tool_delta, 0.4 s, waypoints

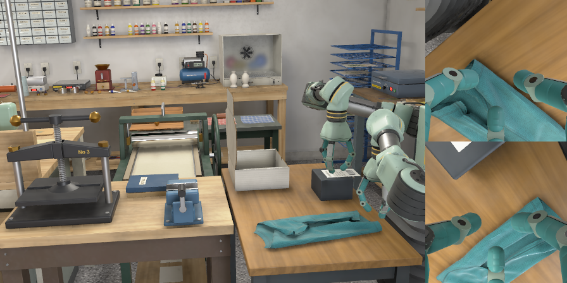R 368 480 1380, 0 100 0, 48 0 -88, 34, tips 0 -25 147, 22 13 146, -22 13 147. L 444 540 1184, 0 100 0, -5 0 -100, 39, tips 0 28 147, 24 -14 147, -23 -14 147. Base. Camera 622, -1 27 96, 100 3 0

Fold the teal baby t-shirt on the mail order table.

R500457500500500500499t500500500i500500500m500500500 L493473505499500553501t500500500i501500500m499500500
